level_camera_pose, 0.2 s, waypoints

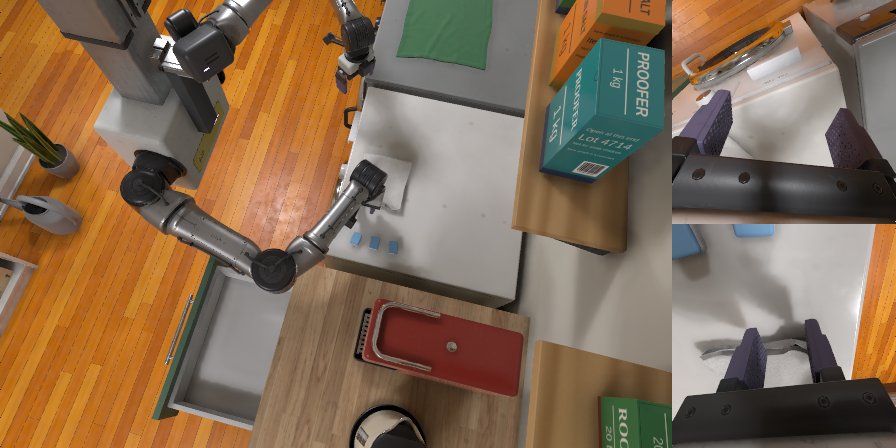R 79 1146 467, 0 100 0, -96 0 28, 40. L 54 1065 845, 0 100 0, 76 0 65, 94. Base. Camera 2036, 0 94 33, 100 0 0
R520787367500600500404500528040 L513766461500600500576500565094 B500500500

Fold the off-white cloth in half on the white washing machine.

R521781373500600500404500527040 L514766461500600501575500566094
